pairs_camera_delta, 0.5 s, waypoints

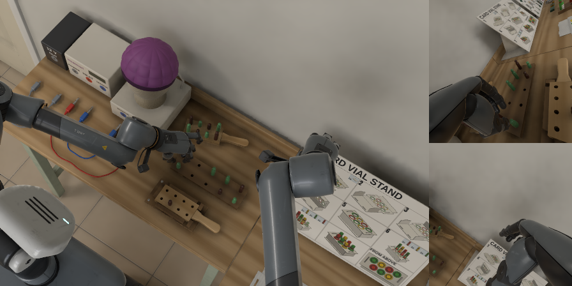R 192 47 1069, -9 41 91, 53 -75 39, 96, tips 17 -13 122, 29 106 123, 6 107 125, -18 107 121. L -105 46 1459, -2 41 91, -97 20 -11, 16, tips 17 -31 124, 25 -63 125, 6 -63 124, -19 -115 109. Camera 1439, 9 -41 -91

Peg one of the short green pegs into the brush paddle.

L: position x=-1 y=+5 z=+12 grip=-1 thumb thumb_x=+0 thumb_y=+0 thumb_z=+0 index index_x=+0 index_y=+0 index_z=+0 middle middle_x=+0 middle_y=+1 middle_z=+0 ring ring_x=+0 ring_y=-6 ring_z=+0
